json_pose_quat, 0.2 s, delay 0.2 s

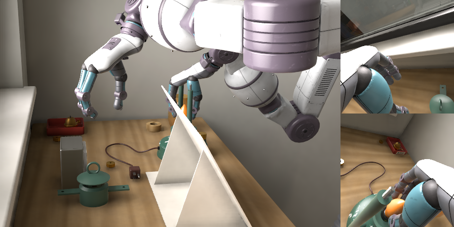R 509 -278 145, 0 0 -100, 76 -65 0, 33, tips 19 29 153, 34 82 154, 8 83 154. L 749 74 273, 0 0 -100, -76 -65 0, 61, tips 21 -17 153, 33 -99 155, 9 -99 154. Base. Camera 724 1145 598, -11 -95 -30, -99 11 3
{"right": {"position": [0.509, -0.278, 0.145], "rotation": [0.001, -0.909, -0.417, -0.001], "gripper": 0.033, "thumb": [0.019, 0.029, 0.153], "index": [0.034, 0.082, 0.154], "middle": [0.008, 0.083, 0.154]}, "left": {"position": [0.749, 0.074, 0.273], "rotation": [0.000, 0.907, -0.420, 0.000], "gripper": 0.061, "thumb": [0.021, -0.017, 0.153], "index": [0.033, -0.099, 0.155], "middle": [0.009, -0.099, 0.154]}, "base": [0.000, 0.000, 0.000]}

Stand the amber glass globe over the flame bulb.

{"right": {"position": [0.542, -0.302, 0.215], "rotation": [-0.051, -0.880, -0.471, -0.030], "gripper": 0.057, "thumb": [0.021, 0.018, 0.153], "index": [0.033, 0.097, 0.154], "middle": [0.008, 0.097, 0.154]}, "left": {"position": [0.749, 0.075, 0.272], "gripper": 0.062, "index": [0.033, -0.099, 0.154]}}
